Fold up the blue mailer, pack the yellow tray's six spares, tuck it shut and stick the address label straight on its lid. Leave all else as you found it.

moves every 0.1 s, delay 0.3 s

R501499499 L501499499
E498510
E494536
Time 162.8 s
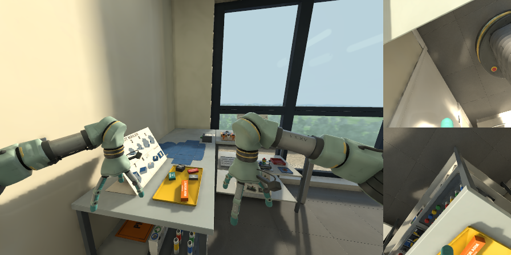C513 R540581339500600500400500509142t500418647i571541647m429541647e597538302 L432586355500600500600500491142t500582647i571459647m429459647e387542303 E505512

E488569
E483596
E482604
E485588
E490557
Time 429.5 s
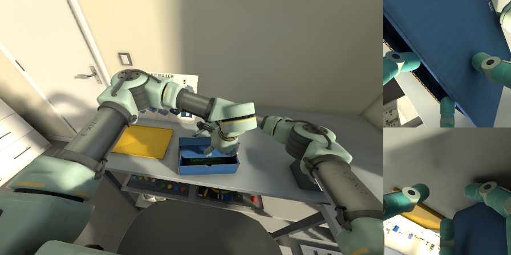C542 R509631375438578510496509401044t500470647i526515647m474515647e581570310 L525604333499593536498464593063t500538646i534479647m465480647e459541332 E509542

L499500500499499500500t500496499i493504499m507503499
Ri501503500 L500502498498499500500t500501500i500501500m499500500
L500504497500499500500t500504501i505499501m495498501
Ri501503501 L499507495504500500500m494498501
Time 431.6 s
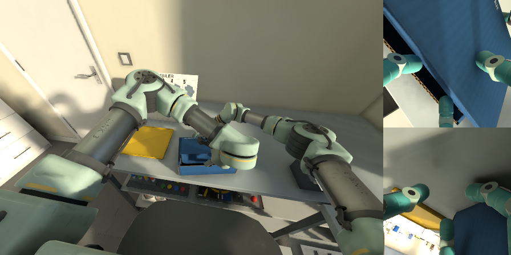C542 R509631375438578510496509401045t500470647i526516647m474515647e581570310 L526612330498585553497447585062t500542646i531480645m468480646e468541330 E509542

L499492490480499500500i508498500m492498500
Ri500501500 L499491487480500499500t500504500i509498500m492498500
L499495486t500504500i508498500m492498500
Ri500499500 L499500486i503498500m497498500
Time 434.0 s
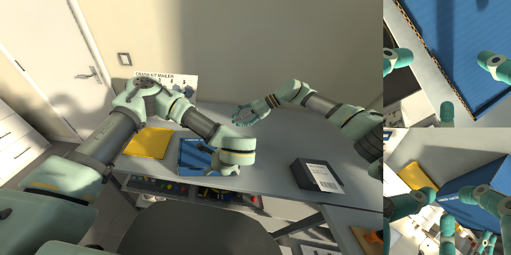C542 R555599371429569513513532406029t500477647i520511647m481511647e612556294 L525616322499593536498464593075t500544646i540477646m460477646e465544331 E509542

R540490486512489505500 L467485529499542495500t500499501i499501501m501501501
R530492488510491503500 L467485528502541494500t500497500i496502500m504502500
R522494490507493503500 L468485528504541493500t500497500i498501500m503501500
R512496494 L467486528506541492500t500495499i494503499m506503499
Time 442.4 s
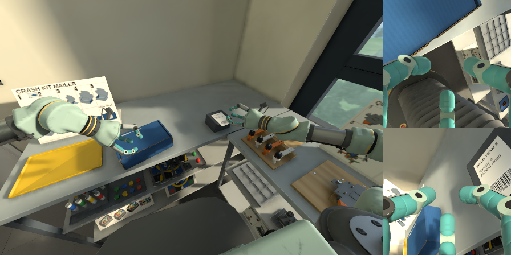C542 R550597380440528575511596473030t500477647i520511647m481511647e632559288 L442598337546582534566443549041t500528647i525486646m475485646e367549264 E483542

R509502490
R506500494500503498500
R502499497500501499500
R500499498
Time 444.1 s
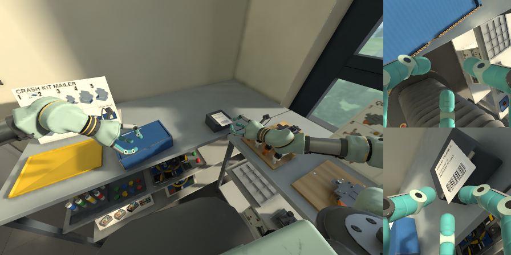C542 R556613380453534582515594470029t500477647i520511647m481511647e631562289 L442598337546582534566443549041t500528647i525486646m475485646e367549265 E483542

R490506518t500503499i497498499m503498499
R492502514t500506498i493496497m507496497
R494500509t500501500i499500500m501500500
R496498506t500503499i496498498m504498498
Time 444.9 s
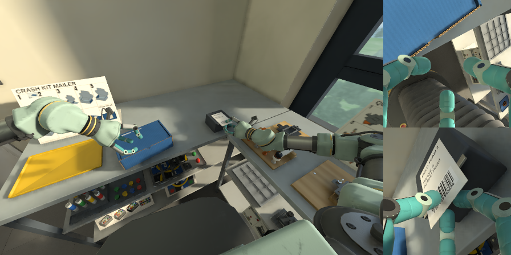C542 R551622390453534582515594470015t500484645i513508645m487508645e624569300 L442598337546582534566443549041t500528647i525486646m475485646e367549264 E483542

Rt500506500i496498500m505497500
Rt500505500i496498500m505497500
Rt500501500i496498500m505497500
Ri495497500m506496499
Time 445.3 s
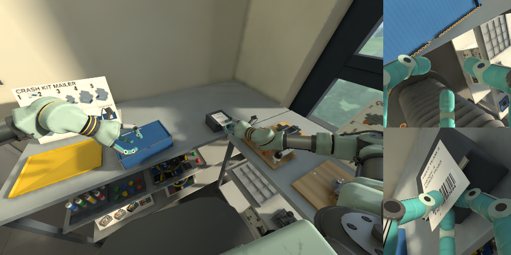C542 R550622391453534582515594470010t500487647i512507647m489506647e624569301 L442598337546582534566443549041t500528647i525486646m475485646e367549264 E483542

R500495499t500500499i495497500
R501490499t500503499i498499499m505498498
R502481497t500509496i493496494m510495493
R503472494499500500500t500513494i487492491m516491489 L499499500
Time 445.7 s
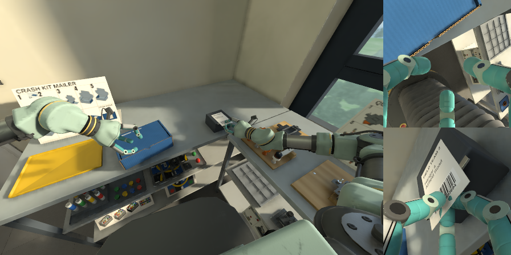C542 R550621391453534582515594470004t500489647i508505647m492505648e624569301 L442598337546582534566443549041t500528647i525486646m475485646e367549265 E483542

R503461490t500514492i485491489m518490487 L496499503
R499454487 L491499508500499500500t500499500m500501500
R479458486500499500500 L483500516500497500500i499500500
R456468487500498500500 L478501523500496500500i501500500m501500500
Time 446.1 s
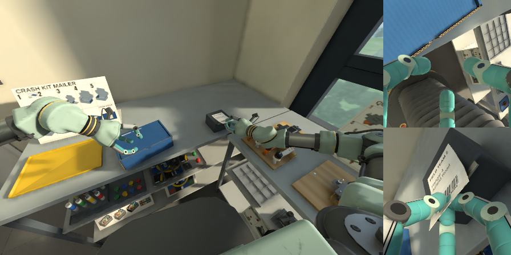C542 R551617391454534582515594469000t500491647i506504646m494503647e625566299 L442598337546582534566443549041t500528647i525486646m475485646e367549264 E483542

R434482489500497499500 L474502527500496500500t500497499i496503499m505502499
R424490491500497499500e463502549 L473503528500497500500t500499500i499501500m501500500
R420495491500497500500 L473502528501497500500t500497499i496502499m504502499
R420496489500497500500 L474502528501496500500t500501500i501499500m499500500
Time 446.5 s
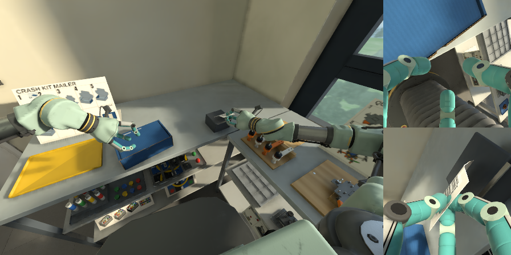C542 R545603387453534581515594469000t500492646i505504646m494503647e626561299 L437599342545582535564443551040t500528647i525486646m475486646e367550266 E483542

R420497485500497500500 L474501527501496500500i500500501m499500501
R420496482500497500500 L475502526500496500500t500501501
R421496479500497500500 L478501522500497500500
R423497476500497500500e433509538 L484501517500497500500
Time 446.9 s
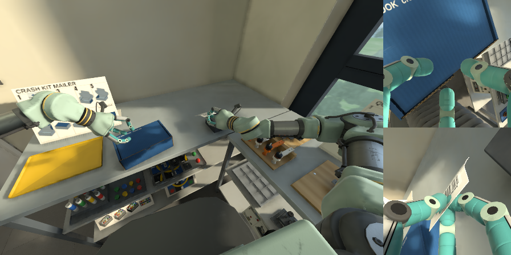C542 R519601384450535579517594469000t500492646i505504646m494503647e613563315 L428600352544582537562443553035t500525646i522487646m478487646e369551268 E483542

R424498472500496500500e429508533 L490499510
R425497469500496500500
R426496466
R429496465499497500500
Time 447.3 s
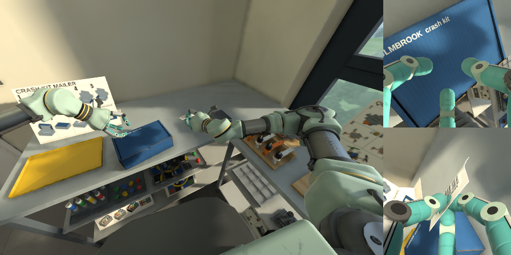C542 R492601377447535577518594470000t500492646i505504646m494503647e592567330 L420601361542582538560443556037t500526647i523487647m477487647e372552271 E483542

R436497467
R446497472500497500500
R459497478
R471498484500498500500
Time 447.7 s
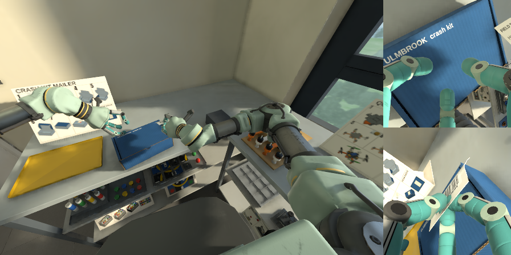C542 R466600367444536575519593470000t500492646i505504646m494503647e567570338 L419601362542582539560443556037t500526647i523487647m477487647e372552272 E483542

R484498490
hold
hold
hold
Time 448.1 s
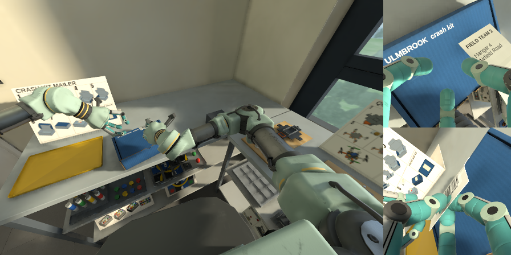C542 R450599359442536573521593470000t500492646i505504646m494503647e549573339 L419601362542582539560443556037t500526647i523487647m477487647e373552272 E483542

L501499499
hold
hold
R503499500 L502498499
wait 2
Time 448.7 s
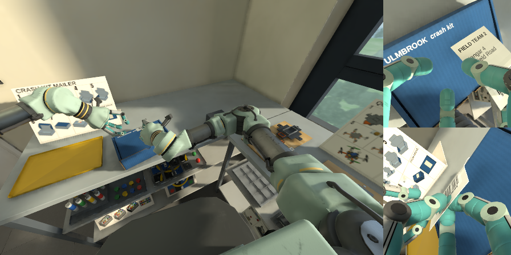C542 R448599358442536573521593470000t500492646i505504646m494503647e547573339 L419601362542582539560443556037t500526647i523487647m477487647e372552272 E483542

hold
R501498499
hold
R500500501
R497504503
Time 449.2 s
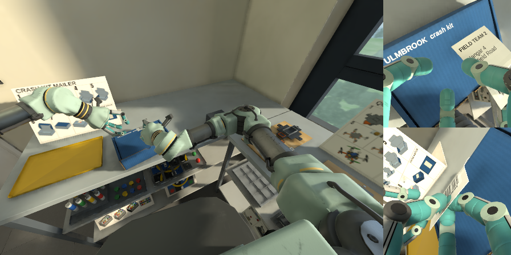C542 R448599358442536573521593470000t500492646i505504646m494503647e548573339 L419601362542582539560443556037t500526647i523487647m477487647e372552272 E483542

R495510506
R493516507
R495520505
R500521499
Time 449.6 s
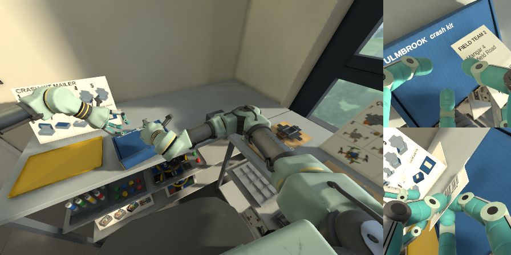C542 R448600359442536573521593470000t500492646i505504646m494503647e548573339 L419601362542582539560443556037t500526647i523487647m477487647e372552272 E483542

R504520494e500512497 L505500501
R506518492 L512501506
R506516493 L522504513
R506515494 L532507521
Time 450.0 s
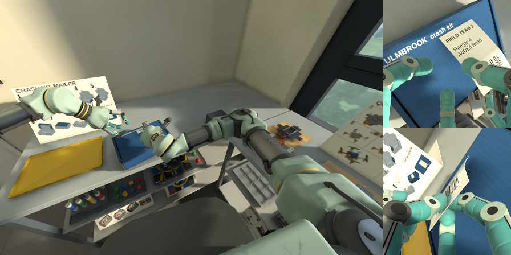C542 R446606360442536573521593470000t500492646i505504646m494503647e546577338 L419601362542582539560443556037t500526647i523487647m477487647e373552272 E483542

R505512496 L539511525
R503510496 L540515526
R502507497 L534519521
L523523513
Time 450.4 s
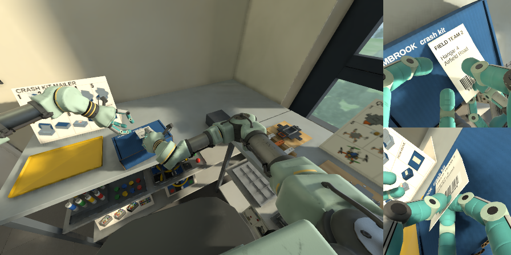C542 R447612358442536573521593470000t500492646i505504646m494503647e547581338 L425602366542582539560443556037t500526647i523487647m477487647e376552277 E483542

L512524506
L504521501
L501516499
L501513499
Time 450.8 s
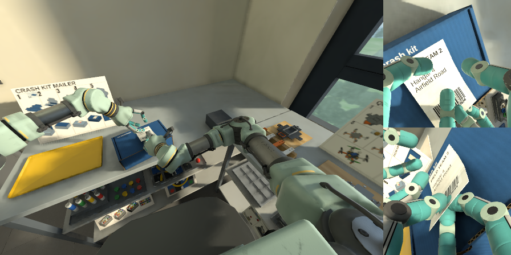C542 R448616357442536573521593470000t500492646i505504646m494503647e547583336 L437609374542582539560443556037t500526647i523487647m477487647e385556285 E483542

R501498499 L501509499
Lm499497501
L502507499i502496501m499495501
L502506499m499494501
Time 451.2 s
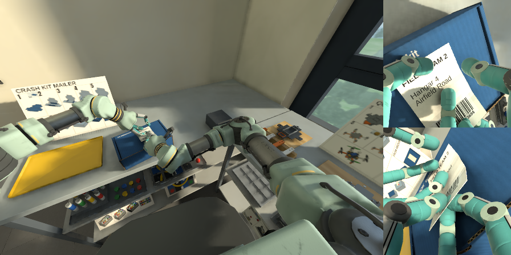C542 R448616357442536573521593470000t500492646i505504646m494504647e547583337 L438615375542582539560442556035t500526647i522488646m477489646e386560286 E483542

Li503495502m499493502
Li503494502m498492502
Rt500507496i492495495m510494494 Li503493503m498491502
Rt500501500i499499500m501499500 Li504493503m498490502
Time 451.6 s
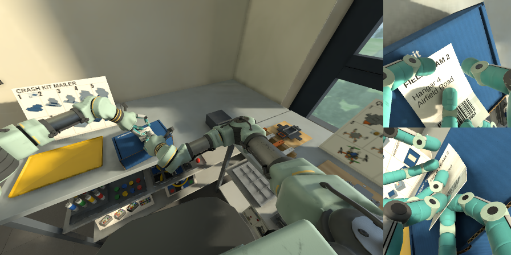C542 R448616358442536573521593470000t500492646i505504646m495504647e547583337 L437615375542582540560442556033t500526647i522490645m478491645e386560287 E483542

Rt500499500i501501500m499501500 Li504492503m498490503
R501499499t500498500i501501500m498501500 Lm498489503
Rt500499499i501500499
Li505492503m497489502
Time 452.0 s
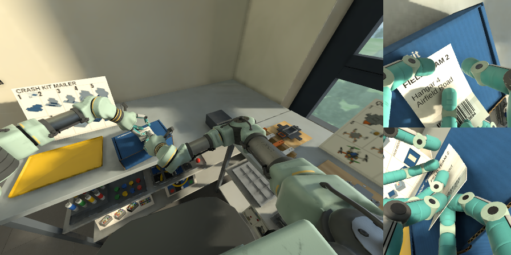C542 R447616358442536573521593470000t500491647i506504646m494504647e547583337 L437615375542582540559442556034t500526647i521489645m478490645e386560287 E483542

Rt500497500i503501500m496501500
R501498498i503501500m496501499 Li506492503m497489502
Rt500495500i506502500m491504499 Li506492504
R502497497t500496500i507502500m490503499 Li507491504m496488503
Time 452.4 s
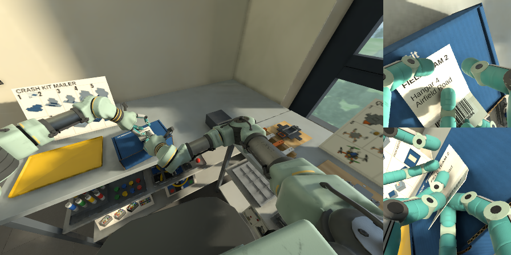C542 R447616358442536573521593470003t500490646i508506646m493506647e547583337 L437615375542582540559442556034t500526647i522488646m478489646e386560287 E483542

R504497495t500495500i508503500m490504500
R508497491i508502500m496501500
R513497486i507501500m500500501 Li508491503
R518497480 Lm496488502
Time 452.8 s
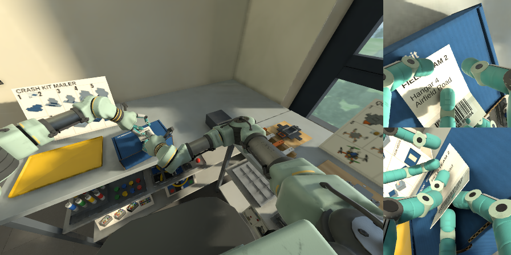C542 R447616357442536573521593470015t500485646i512508646m486508646e547583337 L438615375542581540559442556035t500526647i521488646m478488646e386560287 E483542

R519497478 Li510491504
R514496481i501500500m501500500 Li510491504
R511495489500499500500i498500500 Lm497488502
R512493497500495499500i497499500 Li510491504
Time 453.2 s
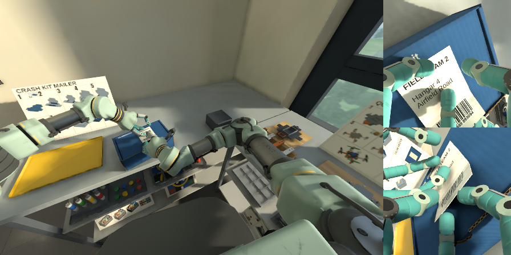C542 R450615354442536573521593470024t500481646i519510646m482510647e549584337 L438615375542581540559442556035t500526647i521487646m476488647e386560287 E483542

R516491507500490499500t500499500i498500500 L500509497
R523488514500485498500 L502509495i511491504
R528485519500480498500t500498500m499501500e561447504 L504509491i512491503m496488502
R533483523500477497500 L508509486
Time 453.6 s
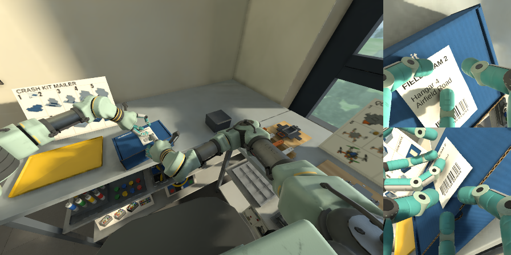C542 R455614349441536572521593471024t500481646i519510646m483510647e552586337 L438615376542581540559442556036t500526647i521487646m477487647e386560287 E483542

R534482528499476497500t500498500i501501500m498501500 L510509483i510490503
R535483534499477496500 L511509481m492489503
R535484538498477496500t500499500 L512510481i502491502m490490503
R535485540498477495500t500499500 L512510480i497492501m489490503
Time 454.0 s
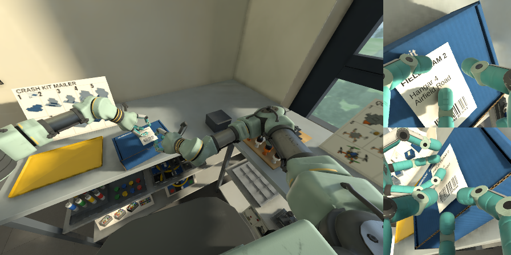C542 R463609354428538558529593476025t500479646i518510646m482510647e571570338 L439615374542581541559442556037t500526647i526488647m480486646e385560286 E483542

R535484541497477495500i501500500m499501500 L512510481i494491501m488490504
R531485537497479496500 L510509482i492491501
R526487531498483497500 L509509485i490491500m488492504
R517492519498488497500 L506509488i490491500
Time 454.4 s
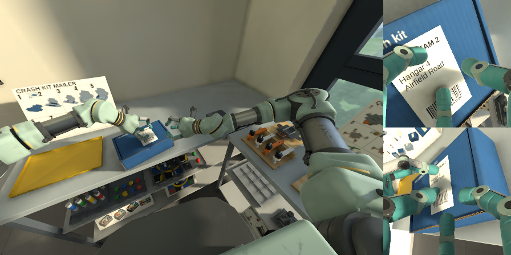C542 R475605366417542537539591484028t500478646i519511646m481511647e587553333 L442615369541581541560442555043t500526647i535489648m481484646e382559284 E483542

R509495509 Li490490500m487493504
Li492489500
Li493488499
Lm488492503
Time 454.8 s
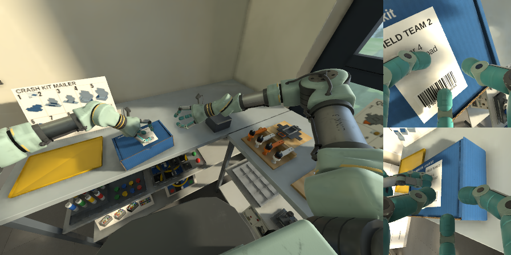C542 R484600377413546517545589491029t500478646i520511646m480512647e588540331 L445615365541581541560442555039t500526647i528489648m479485646e381559283 E483542

Li497489500
Lm488492503
R499499499 Li501490501
R498499498 Li502491502
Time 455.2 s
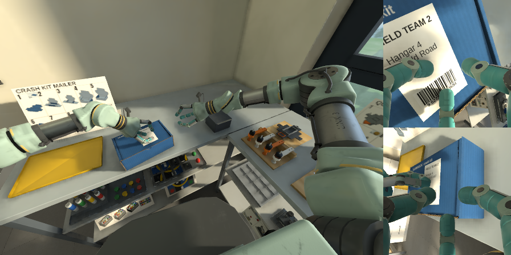C542 R485600378413547515547588492029t500478646i520511646m480512647e587539332 L445615365542581540560442555035t500526647i520486646m477486646e381559282 E483542

hold
Li503491502
R499499499 Li504491503
Lm491492503
Li505491503m492492503
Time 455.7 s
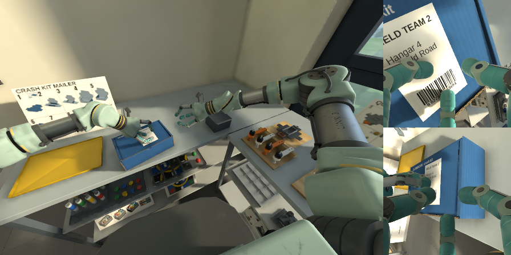C542 R485600377413547515547588491029t500478646i520511646m480512647e587539332 L445615365542581540560442555036t500526647i519486645m475487647e381559282 E483542

L502506496i505491503e503501503
L502500496i506492503m493492503
L501492495
L497480493i506492503m495492503
L489470488t500501500i506494502m497495501
L476467478i501502500m504503499
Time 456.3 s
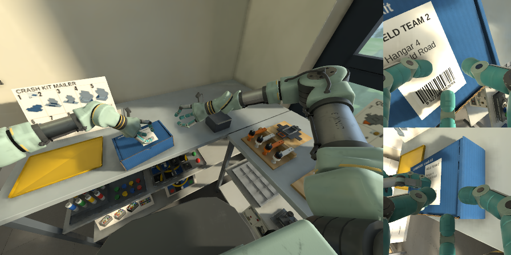C542 R484600377413547515547588491029t500478646i520511646m480512647e586539332 L445615364542582540560442556040t500526647i522485647m473485648e381559283 E483542

L464471467t500501500i499506498m506506497
L456476460t500501500i497507498m505506497
L453479458t500501500i499504499
L453480459t500501500
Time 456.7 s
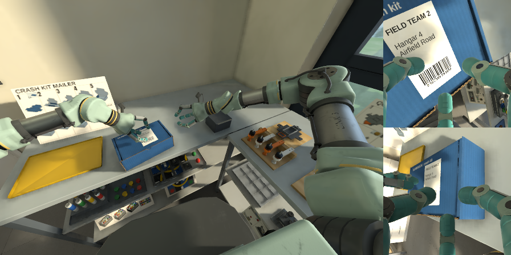C542 R484601377413547515547588491029t500478646i520511646m480512647e586539331 L441606359542582539560443556047t500527647i527480649m471481649e378554279 E483542

L454481459t500501500
L455480459t500501500
L456480460t500501500m499499500
L461482464t500501500
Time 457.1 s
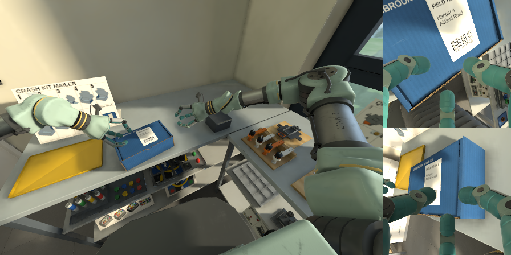C542 R485600377413547515547588491029t500478646i520511646m480512647e587539332 L425599346542582540559442556042t500528647i525485647m475486647e367551263 E483542

L467485470
L475489477
L483492484
L491495491
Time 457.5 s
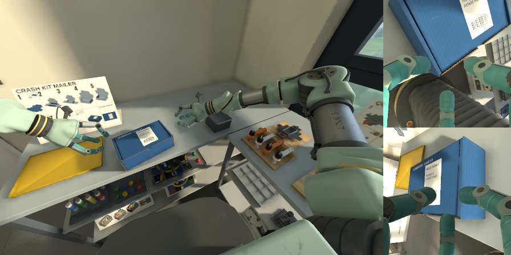C542 R485600377413547515547588491029t500478646i520511646m480512647e587539332 L410593333542582540559442556043t500530647i525485647m474485647e359549246 E483542

hold
hold
hold
hold
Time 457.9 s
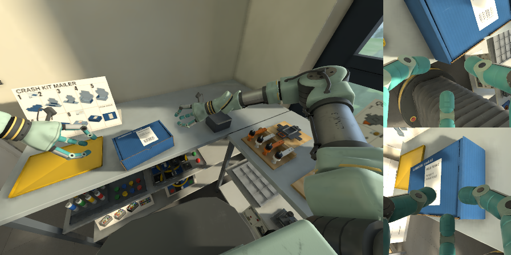C542 R485601377413547515547588491029t500478646i520511646m480512647e587539332 L404591328542582539559442556043t500530647i525485647m474485647e357549238 E483542

hold
hold
hold
hold
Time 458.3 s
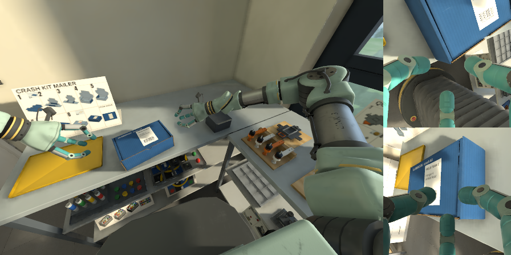C542 R485601377413547515547588491029t500478646i520511646m480512647e587539332 L404591328542582539560443556043t500530647i525485647m474485647e357549238 E483542

hold
hold
hold
hold
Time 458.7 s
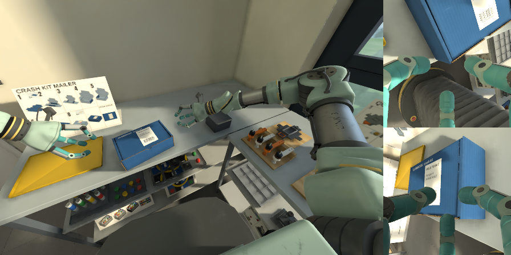C542 R485601377413547515547588491029t500478646i520511646m480512647e587539332 L404591328542582539560443556043t500530647i525485647m474485647e357549238 E483542

done
